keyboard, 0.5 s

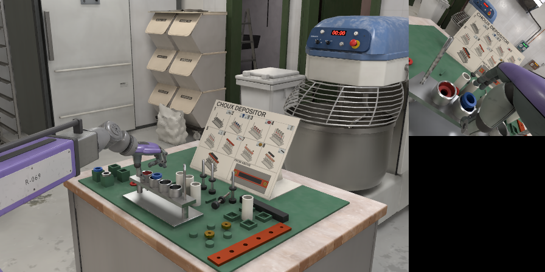R -167 514 1281, 22 95 20, 71 -30 64, 65, tips 15 7 122, 24 86 123, 6 88 123, -8 31 78, -18 32 71. Base. Camera 1550, 0 30 95, 100 0 0

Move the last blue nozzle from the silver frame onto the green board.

> d11 f11 w10 k10 j11 x12 thumb 0 6 0 index 0 -3 0 middle 0 -5 0
